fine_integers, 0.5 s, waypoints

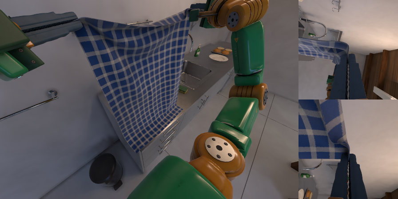R 384 -530 1479, 86 -51 -1, 0 -1 100, 2. L 391 -108 1473, 49 -87 3, 30 20 93, 2. Head -42 45. Camera 114 -58 1504, 52 -47 -71, -67 -74 0
38447,-53050,147855,14263,8052,8146,194,39124,-10817,147320,13949,6489,1141,194,-7346,7849

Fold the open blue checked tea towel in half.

39086,-53010,147244,14272,8138,8218,244,39692,-10759,146648,13959,6560,1379,294,-7321,7839
